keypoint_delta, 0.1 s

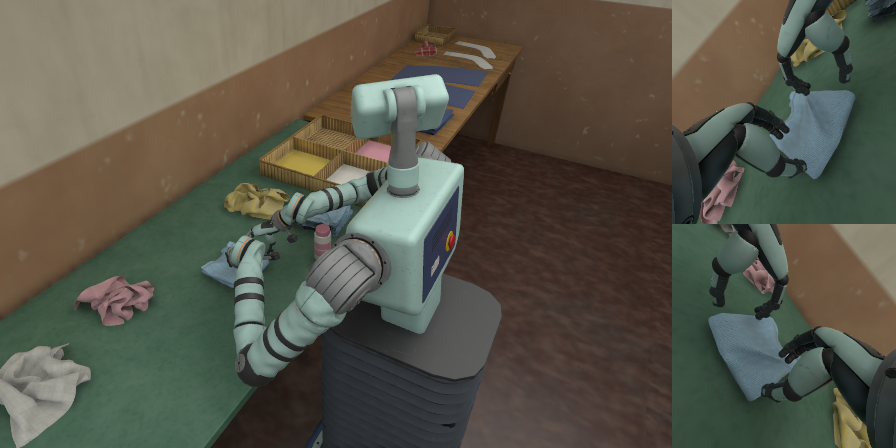R -212 945 1124, -17 99 2, -98 -17 10, 44, tips 13 11 105, 17 67 105, 3 68 105. L -263 945 1035, -10 99 14, 55 17 -82, 44, tips 13 -11 105, 18 -67 105, 4 -68 105. Base. Camera 1016, 1 60 80, 100 -2 0

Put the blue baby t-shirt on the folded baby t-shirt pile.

R511524495497501500489495501t500500500 L510523494499502502495497509t500500500i500500500m500500500 B500500500
